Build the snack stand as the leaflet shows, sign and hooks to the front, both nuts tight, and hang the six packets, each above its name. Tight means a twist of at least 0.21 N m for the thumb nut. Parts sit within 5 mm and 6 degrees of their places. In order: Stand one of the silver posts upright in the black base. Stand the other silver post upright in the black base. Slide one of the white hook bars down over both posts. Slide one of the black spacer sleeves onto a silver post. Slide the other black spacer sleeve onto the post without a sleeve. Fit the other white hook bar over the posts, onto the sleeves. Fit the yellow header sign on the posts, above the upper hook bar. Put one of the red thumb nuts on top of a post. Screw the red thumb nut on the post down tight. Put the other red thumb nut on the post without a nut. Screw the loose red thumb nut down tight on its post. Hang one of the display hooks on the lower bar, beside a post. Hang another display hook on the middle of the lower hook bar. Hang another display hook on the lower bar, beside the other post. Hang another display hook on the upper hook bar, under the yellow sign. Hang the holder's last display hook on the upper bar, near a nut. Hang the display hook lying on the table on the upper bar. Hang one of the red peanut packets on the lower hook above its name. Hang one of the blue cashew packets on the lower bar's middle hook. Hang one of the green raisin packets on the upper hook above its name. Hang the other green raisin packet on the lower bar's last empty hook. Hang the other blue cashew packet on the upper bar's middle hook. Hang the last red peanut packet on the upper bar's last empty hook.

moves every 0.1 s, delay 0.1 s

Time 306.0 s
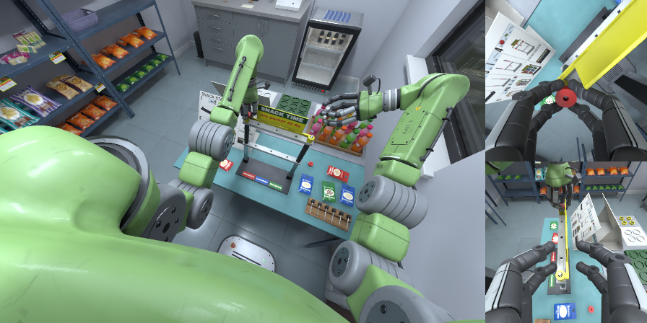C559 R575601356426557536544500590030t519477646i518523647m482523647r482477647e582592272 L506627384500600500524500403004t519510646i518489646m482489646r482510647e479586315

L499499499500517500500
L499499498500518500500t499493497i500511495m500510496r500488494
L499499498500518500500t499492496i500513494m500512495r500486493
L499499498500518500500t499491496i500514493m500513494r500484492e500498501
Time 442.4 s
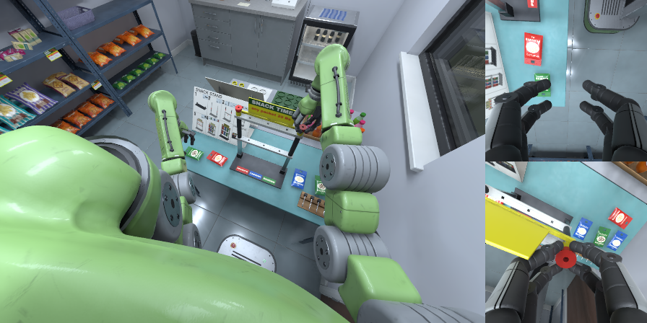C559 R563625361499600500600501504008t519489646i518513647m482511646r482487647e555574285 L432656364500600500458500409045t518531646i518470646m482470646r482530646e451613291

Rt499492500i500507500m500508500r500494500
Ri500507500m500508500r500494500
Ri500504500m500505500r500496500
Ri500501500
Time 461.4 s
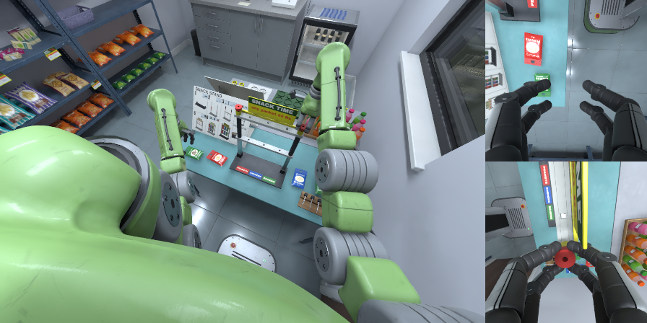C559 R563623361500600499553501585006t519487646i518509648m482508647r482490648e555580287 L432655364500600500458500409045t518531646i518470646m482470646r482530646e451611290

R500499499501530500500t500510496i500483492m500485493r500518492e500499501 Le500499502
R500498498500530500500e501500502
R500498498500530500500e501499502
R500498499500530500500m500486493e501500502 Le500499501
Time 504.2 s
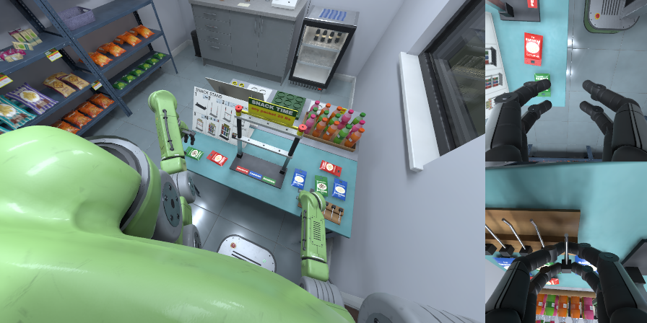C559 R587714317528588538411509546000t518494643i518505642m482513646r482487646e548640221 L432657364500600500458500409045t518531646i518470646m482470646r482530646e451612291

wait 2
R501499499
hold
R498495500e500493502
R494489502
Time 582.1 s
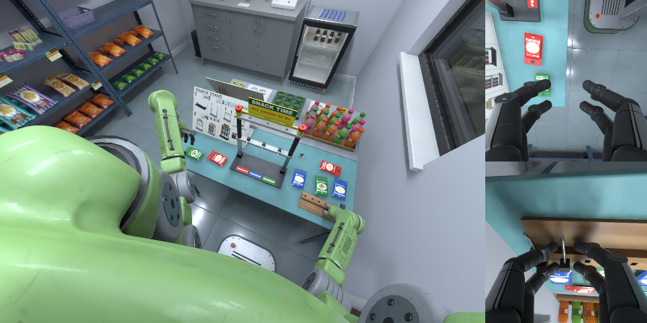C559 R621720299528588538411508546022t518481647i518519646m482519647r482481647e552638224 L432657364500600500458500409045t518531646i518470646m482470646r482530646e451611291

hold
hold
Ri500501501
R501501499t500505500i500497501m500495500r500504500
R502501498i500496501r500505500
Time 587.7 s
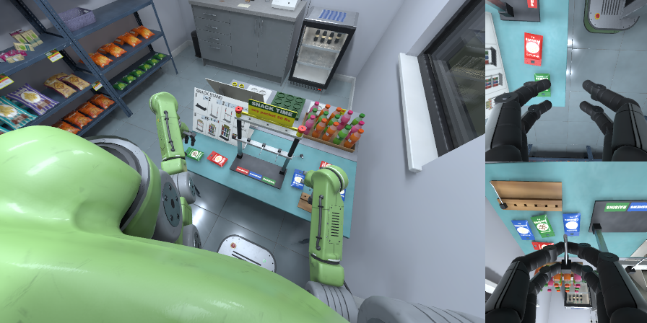C559 R576662320523589539410505543000t518494643i518504642m482513646r482487646e548625221 L432658364500600500458500409045t518531646i518470646m482470646r482530646e451612291

R473464517
R474463518
R475464518
R476464517
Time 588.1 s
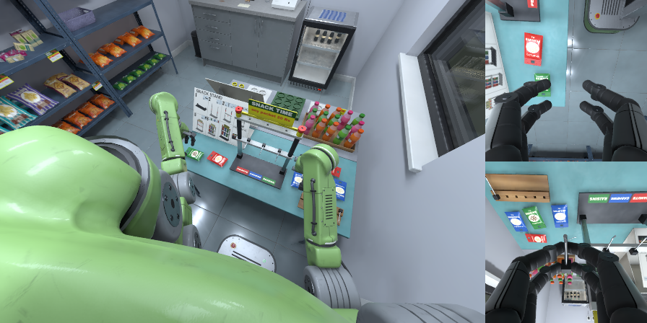C559 R564647328523589539410505543000t518494643i518504642m482513646r482487646e548619231 L432658364500600500458500409045t518531646i518470646m482470646r482530646e451612291

R476464516500500501500e494486530
R474465517e492488532
R472471519
R470479521
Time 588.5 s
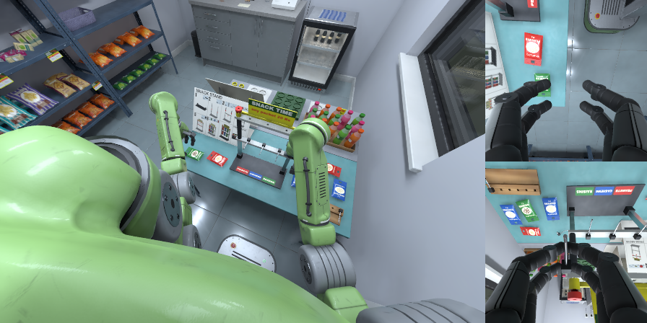C559 R554632336523589538410504543000t518494643i518504642m482513646r482487646e546613244 L432658364500600500458500409045t518531646i518470646m482470646r482530646e451612291

R468487523
R468492526
R469496529
R470500531
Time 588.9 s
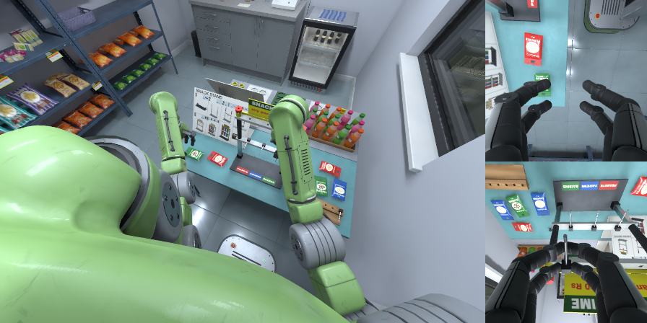C559 R541626347523590538410504544000t518494643i518504642m482513646r482487646e541606256 L432658364500600500458500409045t518531646i518470646m482470646r482530646e451612290

R475503533
R481504534
R489505533
R495507530
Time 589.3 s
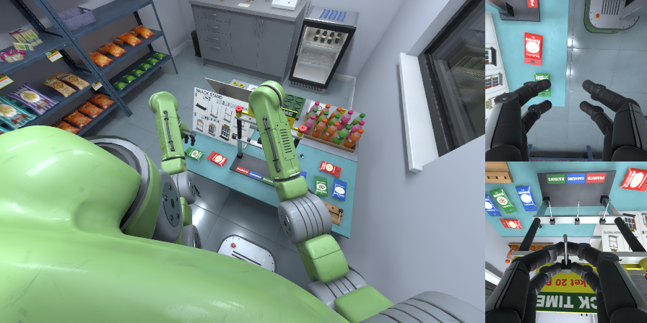C559 R530627361523590537410505544000t518494643i518504642m482513646r482487646e535600268 L433658364500600500458500409045t518531646i518470646m482470646r482530646e452612290

R500507524
R502505517
R502503508
hold
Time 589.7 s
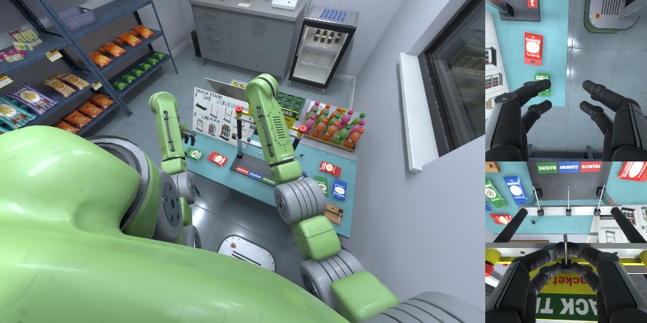C559 R529629372523590538410504544000t518494643i518504642m482513646r482487646e533597276 L433658364500600500458500409045t518531646i518470646m482470646r482530646e452612290

hold
hold
hold
R501499499
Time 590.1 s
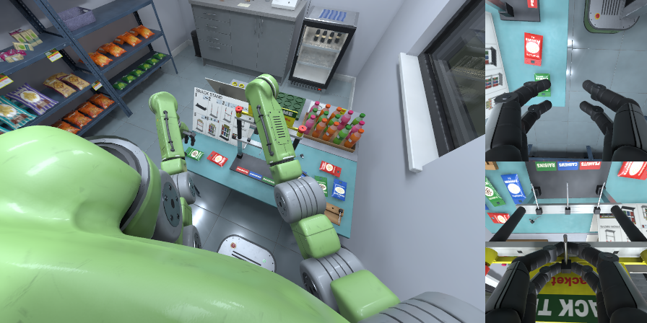C559 R529630373522590538410504543000t518494643i518504642m482513646r482487646e533597277 L433658364500600500458500409045t518531646i518470646m482470646r482530646e452612290

hold
hold
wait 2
R501499497
R501499497
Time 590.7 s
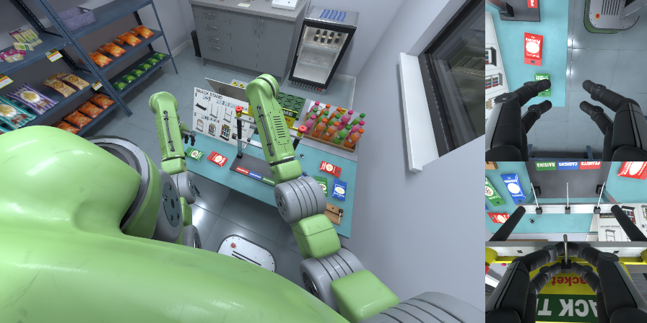C559 R529630373522590538410504543000t518494643i518504642m482513646r482487646e533597277 L433658364500600500458500409045t518531646i518470646m482470646r482530646e452612290

hold
hold
hold
R499501498
R498502497
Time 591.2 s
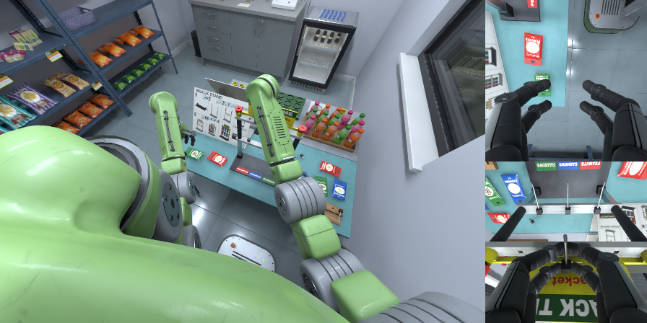C559 R529630373522590538410504543000t518494643i518504642m482513646r482487646e534597277 L433658364500600500458500409045t518531646i518470646m482470646r482530646e452612290

hold
hold
hold
hold
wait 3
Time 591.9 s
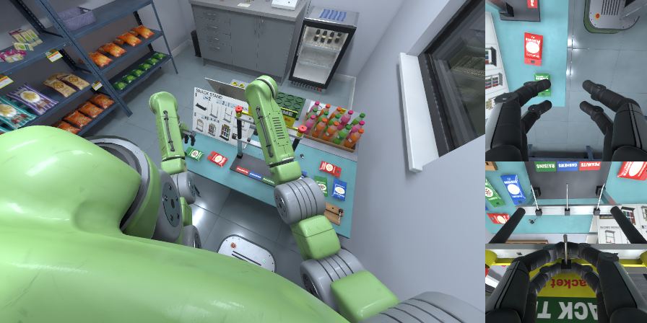C559 R529631373522590538410504543000t518494643i518504642m482513646r482487646e533598276 L433658364500600500458500409045t518531646i518470646m482470646r482530646e452612290

hold
R501500498
hold
R501501498
R501502498
R501503498
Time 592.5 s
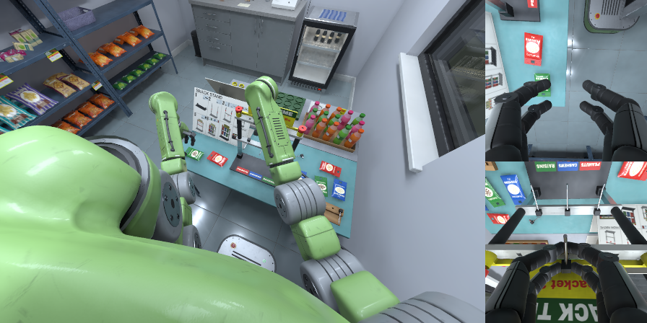C559 R529631372522590538410504543000t518494643i518504642m482513646r482487646e533598276 L433658364500600500458500409045t518531646i518470646m482470646r482530646e452612290

R502502498
R502502499
R502502499
R502503498
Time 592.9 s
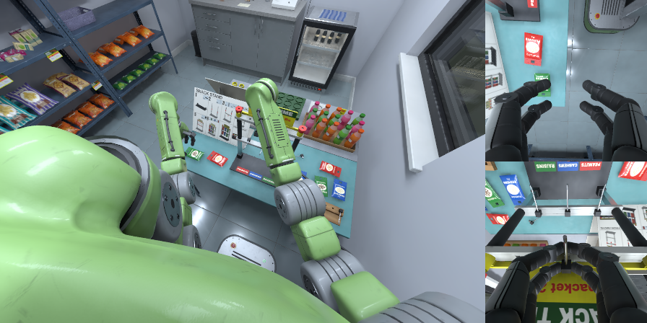C559 R529633373522590539410504543000t518494643i518504642m482513646r482487646e534599276 L433658364500600500458500409045t518531646i518470646m482470646r482530646e452612290

R502503497
R501502498
R501502498
R501503498
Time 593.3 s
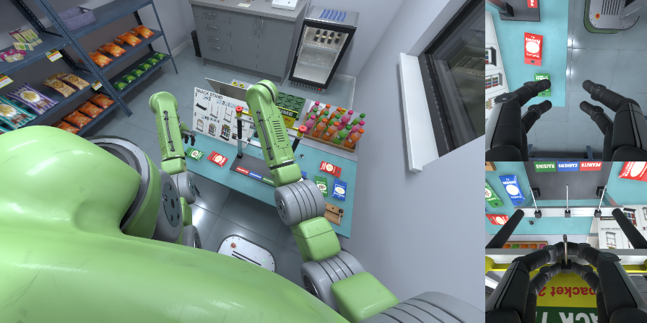C559 R529634372522590539410504543000t518494643i518504642m482513646r482487646e534599276 L433658364500600500458500409045t518531646i518470646m482470646r482530646e452612290

R501504498
R501503498
R501504498t500510495
R501505498i500486493r500524488
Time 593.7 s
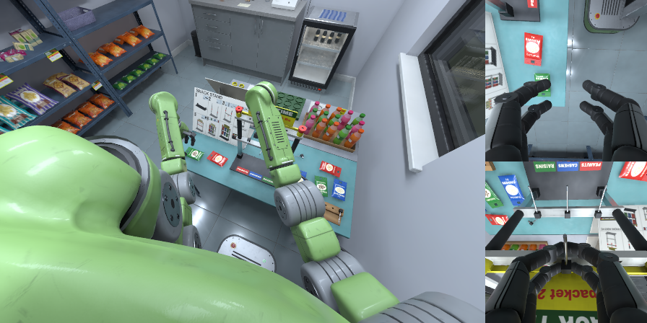C559 R529635373522589539410504543000t518494643i518504642m482513646r482487646e534600276 L433658364500600500458500409045t518531646i518470646m482470646r482530646e452612290

R501499499500500500500
R501499498
hold
hold
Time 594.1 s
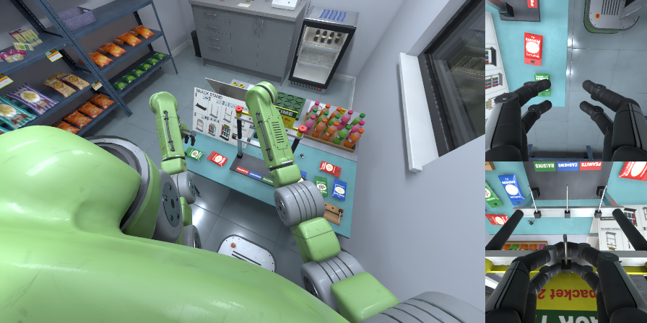C559 R529634372522589539410504543000t518494643i518504642m482513646r482487646e534600275 L433658364500600500458500409045t518531646i518470646m482470646r482530646e452612290

R501500498
hold
hold
R501500498499500500500t500507496i500490494m500479489r500521490
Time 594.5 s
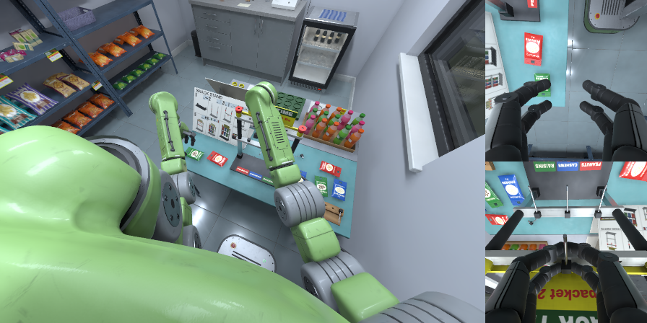C559 R529634372522589539410504543000t518494643i518504642m482513646r482487646e534600275 L433658364500600500458500409045t518531646i518470646m482470646r482530646e452612290

Rt500497500i500501500m500491496r500508496
Rt500487503i500514504m500505500r500495500
Rt500485503i500517504m500509501r500491501
Rm500509501r500491501
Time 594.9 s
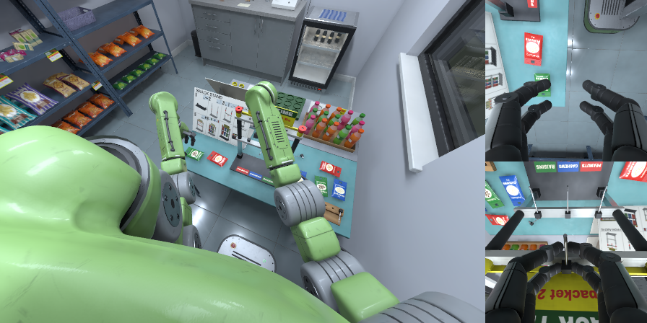C559 R529635372522590538410504543009t518486645i518511644m482515646r482485645e534599276 L433658364500600500458500409045t518531646i518470646m482470646r482530646e452612290

Rt500495501m500509501
Rr500498500
Rm500506501
hold
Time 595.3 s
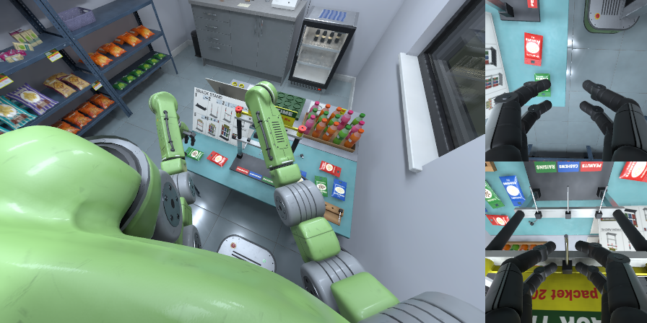C559 R529635372522590538410504543028t518478647i518521646m482522646r482478646e534600276 L433658364500600500458500409045t518531646i518470646m482470646r482530646e452612290

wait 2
R500496498
R500491496
R499487494m500500501
R498485491m500497500
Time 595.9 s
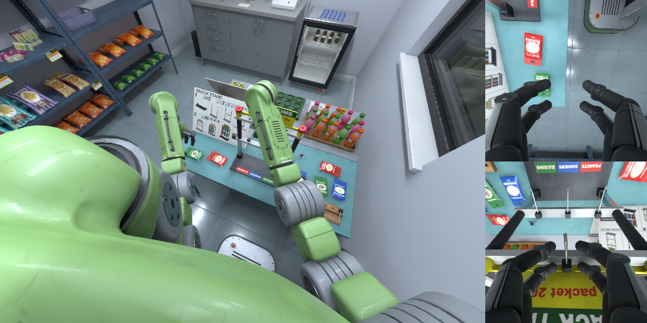C559 R529633372522590538410504543028t518478647i518521646m482526647r482478646e533599275 L433658364500600500458500409045t518531646i518470646m482470646r482530646e452612290

R497485489
R497485488
R496487488
R497490489m500499500
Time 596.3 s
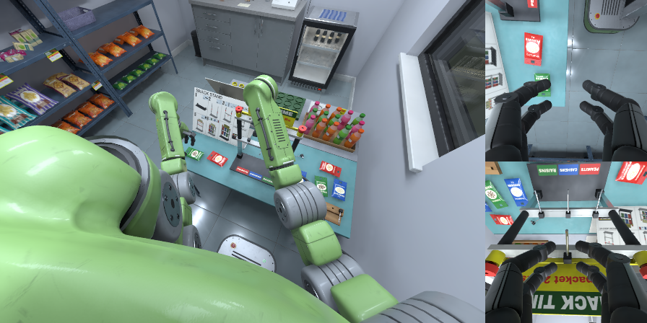C559 R527627368522590539410504543028t518478647i518522646m482523647r482478646e533597273 L433658364500600500458500409045t518531646i518470646m482470646r482530646e452612290

R498493492
R498495494
R499497496
hold
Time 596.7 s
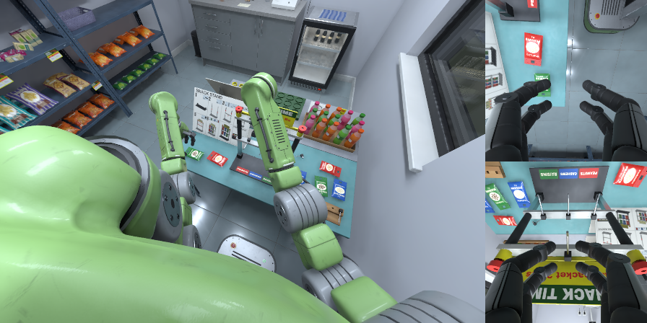C559 R526624365522590538410504543028t518478647i518522646m482522647r482478646e532597272 L433658364500600500458500409045t518531646i518470646m482470646r482530646e452612290

hold
hold
R506498489
R512497479
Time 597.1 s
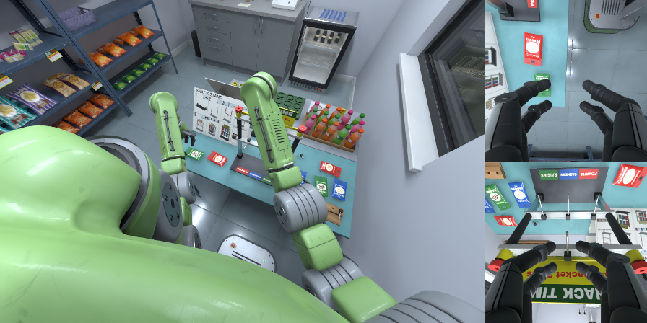C559 R526624365522590538410504543028t518478647i518522646m482522647r482478646e532597272 L433658364500600500458500409045t518531646i518470646m482470646r482530646e452612290

R520497470
R526498464
R531499463
R534501465e516516474 Le500499501
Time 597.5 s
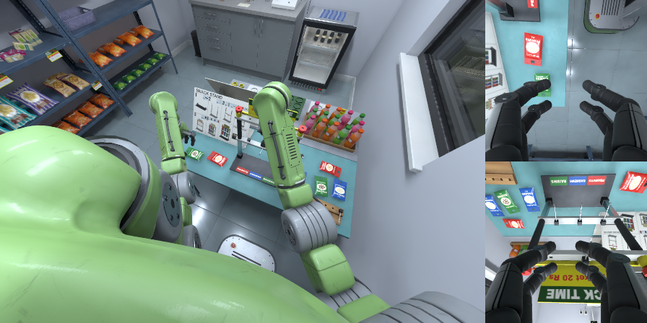C559 R534623352522589539410503543028t518478647i518522646m482522647r482478646e537601262 L433658364501600500458500409045t518531646i518470646m482470646r482530646e452612290

R535505469
R534510472
R534516475
R534523477
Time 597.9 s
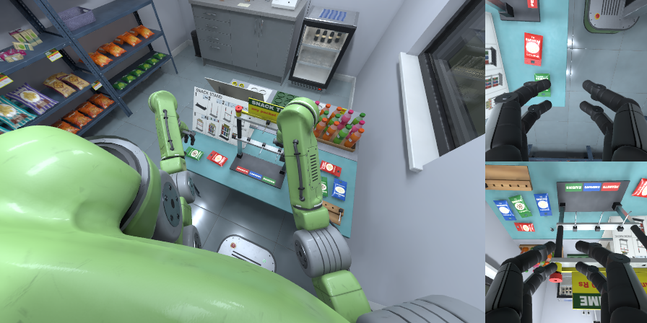C559 R548625340522589539410503543028t518478647i518522646m482522647r482478646e543607250 L432657364500600500458500409045t518531646i518470646m482470646r482530646e451611291

R534528478
R535530478
R536530479
R535531480
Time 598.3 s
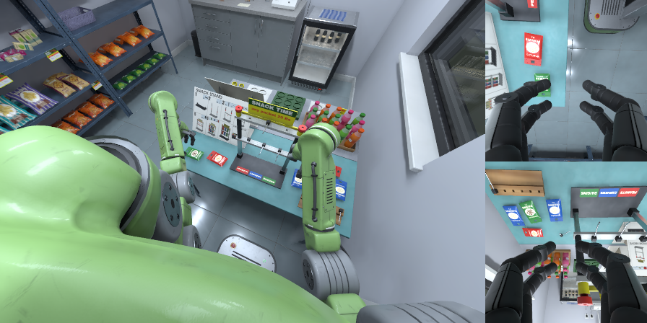C559 R562637331522590539410504543028t518478647i518522646m482522647r482478646e548615239 L432657364500600500458500409045t518531646i518470646m482470646r482530646e451611291

R535530481
R535528481
R534528481501501500500
R532529481502501501500
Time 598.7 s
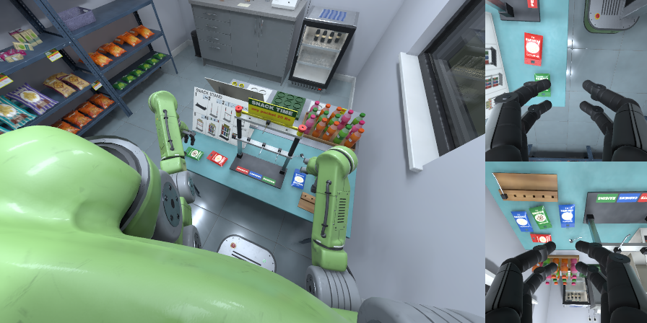C559 R576649323522590538410503543028t518478647i518522646m482522647r482478646e549621229 L432657364500600500458500409045t518531646i518470646m482470646r482530646e451611291

R532530482
R532531483502501501500
R532530483
R532529483502501501500
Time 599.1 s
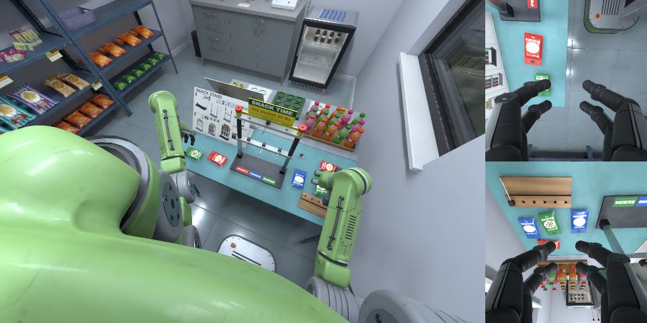C559 R590663316520589540410500544028t518478647i518522646m482522647r482478646e548626222 L432657364500600500458500409045t518531646i518470646m482470646r482530646e451611291

R532531483502501501500
R533533483502501501500
R533533483502501500500
R532533484502501501500
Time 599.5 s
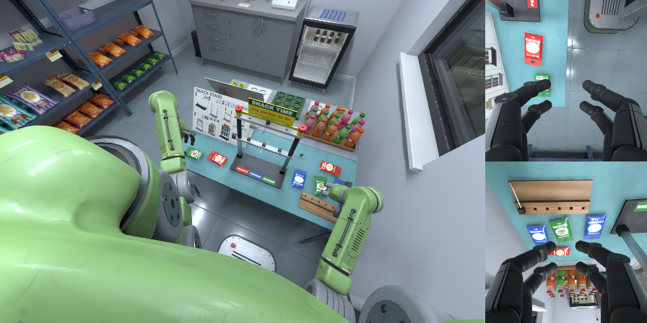C559 R603676308519589543411497545028t518478647i518522646m482522647r482478646e547629219 L432657364500600500458500409045t518531646i518470646m482470646r482530646e451611291

R533533484502501501500
R533533484
R531534484501501500500
R528535485501501500500
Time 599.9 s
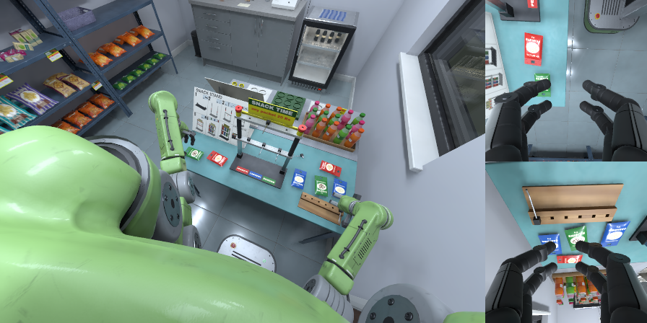C559 R617690302518588544411495545028t518478647i518522646m482522647r482478646e548633221 L432657364500600500458500409045t518531646i518470646m482470646r482530646e451611291

R525538487501501500500
R521539490
R517537492
R513532494
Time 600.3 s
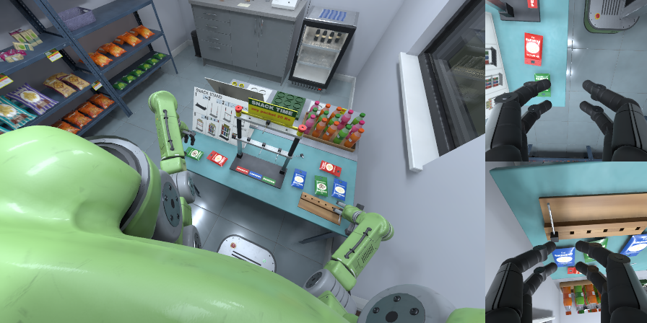C559 R627707297517587546411494546028t518478647i518522646m482522647r482478646e553636224 L432657364500600500458500409045t518531646i518470646m482470646r482530646e451611291

R509524495
R506517495
hold
R500502499
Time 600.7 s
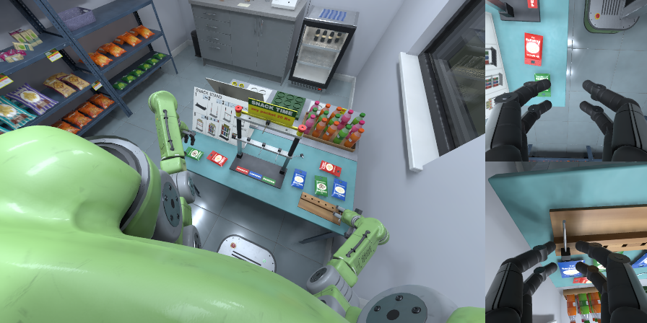C559 R630716295518587545411494546028t518478647i518522646m482522647r482478646e557638226 L432657364500600500458500409045t518531646i518470646m482470646r482530646e451611291

hold
hold
hold
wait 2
R500500500
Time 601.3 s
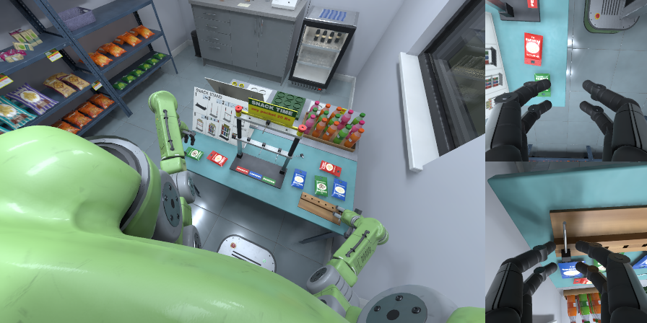C559 R630716295518587545411494546028t518478647i518522646m482522647r482478646e557638226 L432657364500600500458500409045t518531646i518470646m482470646r482530646e451611291

hold
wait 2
R499500499
R499501499
R499502498
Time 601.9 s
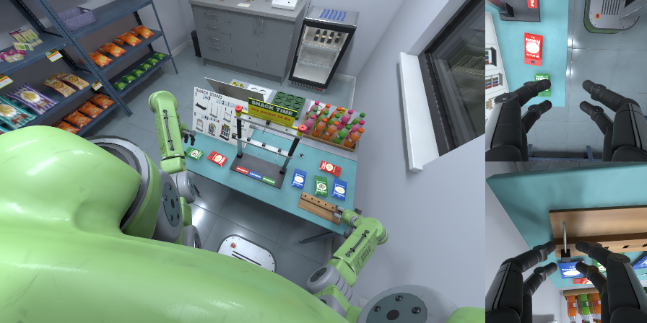C559 R630717295518587545411494546028t518478647i518522646m482522647r482478646e557638226 L432657364500600500458500409045t518531646i518470646m482470646r482530646e451611291

R499504499
R499505499
R499505499
R499506499
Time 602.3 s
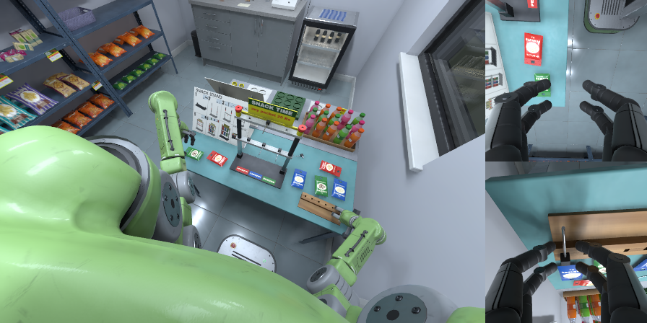C559 R630719295518587545411494546028t518478647i518522646m482522647r482478646e557638227 L432657364500600500458500409045t518531646i518470646m482470646r482530646e451611291

R499505499
R500504499
R500503499
R499502499
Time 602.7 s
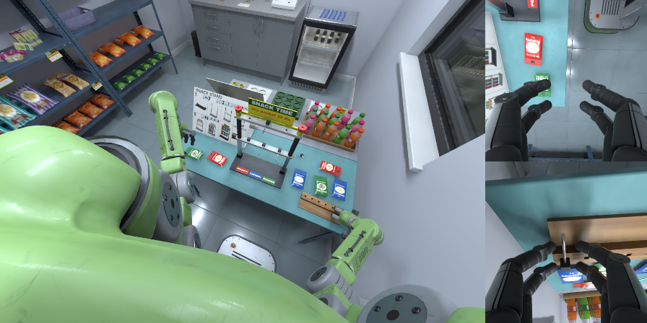C559 R629721295518587545411494546028t518478647i518522646m482522647r482478646e558639227 L432657364500600500458500409045t518531646i518470646m482470646r482530646e451611291

R499501499
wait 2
R500499499t500501500m500498500
R501499498t500507500i500494500m500493500r500506500
Rt500510500i500490500m500494500r500511500
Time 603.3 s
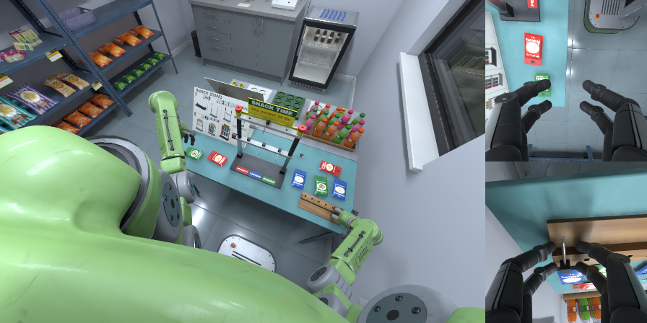C559 R629721295518587545411494546028t518478647i518522646m482522647r482478646e558639227 L432657364500600500458500409045t518531646i518470646m482470646r482530646e451611291

Rt500502500i500494501m500494500
Rt500497499i500496500m500494499r500504500
Rt500504499i500498499m500495498r500502499
Rt500512496i500488494m500486494r500511495
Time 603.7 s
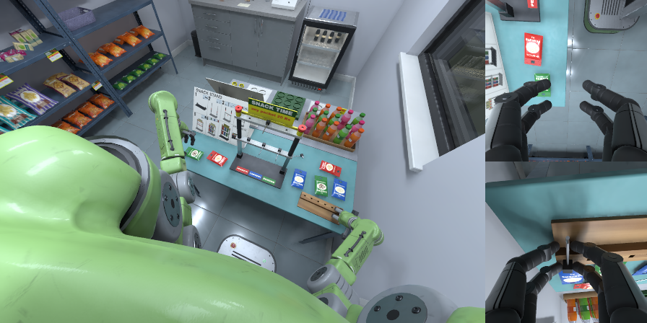C559 R630721295518587545411494546016t518482647i518514647m482516647r482487647e558639227 L432657364500600500458500409045t518531646i518470646m482470646r482530646e451611291

Rt500520493i500478489m500476488r500523489
Rt500524489i500473485m500467482r500528484
Rt500520490i500482490m500465481
Rm500468483
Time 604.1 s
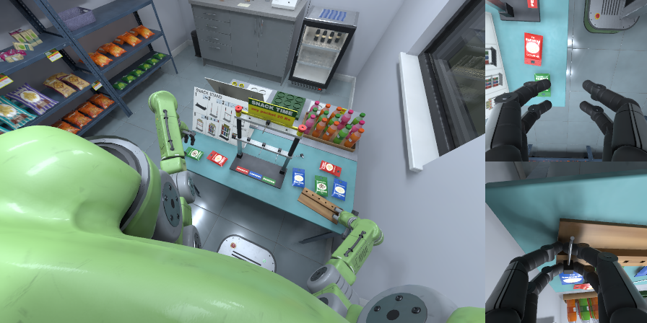C559 R630721294518587545411495546000t519492644i518502641m482516647r482490645e558639227 L432657364500600500458500409045t518531646i518470646m482470646r482530646e451611291

Rt500513493i500486492m500472485r500524487
Rt500512494i500487494m500474487r500522489
Rt500511494i500489494m500475487r500521489
Rm500476488r500520490
Rt500510495i500490495m500476489r500519491
R500498499i500491495m500477489
R500497499t500509495r500518491
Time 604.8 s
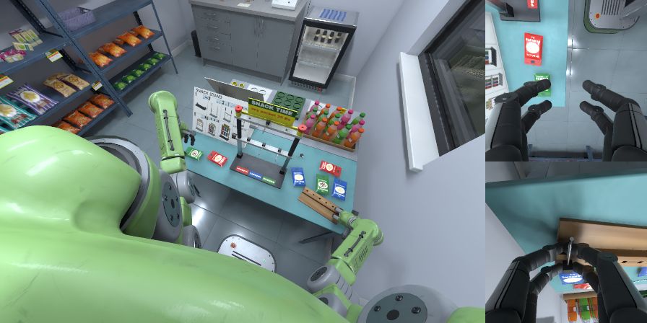C559 R630721294518587545411494546000t519492644i518503641m482515647r482489645e558639227 L432657364500600500458500409045t518531646i518470646m482470646r482530646e451611291

R500495499
R500494499i500491495m500478489
R500493499t500510495i500490495m500477489r500519491
R500493499t500511494i500489495m500475488r500520490
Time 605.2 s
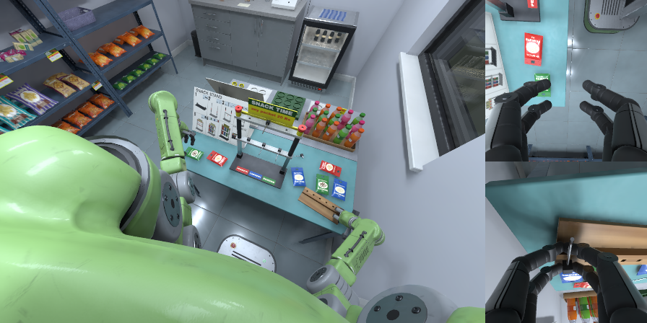C559 R629720294518587545411494546000t519492644i518503641m482515647r482489645e557639226 L432657364500600500458500409045t518531646i518470646m482470646r482530646e451611291

R500493499r500521490
R500494498
R500493498
R500493499r500520490
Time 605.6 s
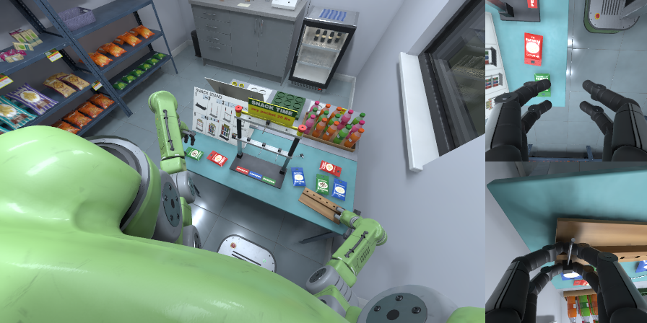C559 R630717294518587545412494546000t519492644i518503641m482515647r482489645e557638226 L432657364500600500458500409045t518531646i518470646m482470646r482530646e451611291

R500493499
R500494499
R500494499
hold
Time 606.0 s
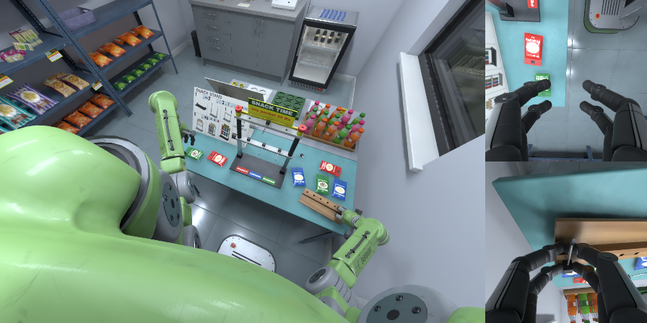C559 R630715294518587545411495546000t519492644i518503641m482515647r482489644e556638226 L432657364500600500458500409045t518531646i518470646m482470646r482530646e451611291

hold
hold
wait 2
R500501499
R499502500500501499500
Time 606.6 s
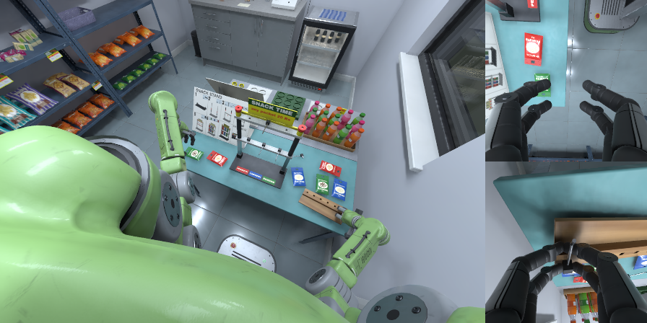C559 R630715294518587545411494546000t519492644i518503641m482515647r482489644e556638226 L432657364500600500458500409045t518531646i518470646m482470646r482530646e451611291

R499503500499501498500
R498504500499501498500
R498506499499502498500
R498506499499502498500
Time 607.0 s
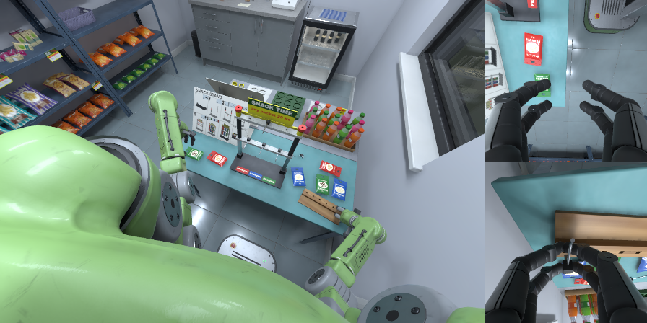C559 R630716294521588543412497548000t519492644i518503641m482515647r482489644e556638226 L432657364500600500458500409045t518531646i518470646m482470646r482530646e451611291

R499505498499501498500
R500504499500501499500
R500505500500501499500
R500505500500501499500i500489494
